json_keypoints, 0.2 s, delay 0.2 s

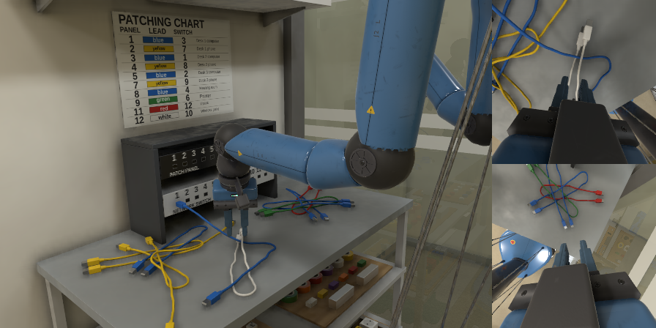R 384 -339 261, 38 7 -92, 56 -81 17, 24. L 472 161 73, 18 -18 -97, -72 -70 0, 24. Base. Camera -140 761 437, 67 -70 -24, -73 -69 -4
{"right": {"points": [337.8, -348.2, 371.1, 371.5, -321.4, 256.9, 396.4, -357.0, 264.5]}, "left": {"points": [450.2, 182.9, 189.3, 456.0, 146.0, 73.2, 487.4, 176.3, 73.3]}, "base": [0.0, 0.0, 0.000]}

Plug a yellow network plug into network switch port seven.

{"right": {"points": [337.0, -348.2, 371.3, 370.7, -321.5, 257.2, 395.6, -357.1, 264.7]}, "left": {"points": [457.9, 189.1, 155.6, 465.3, 154.0, 39.8, 491.7, 176.5, 39.9]}, "base": [-0.2, 0.0, 0.000]}
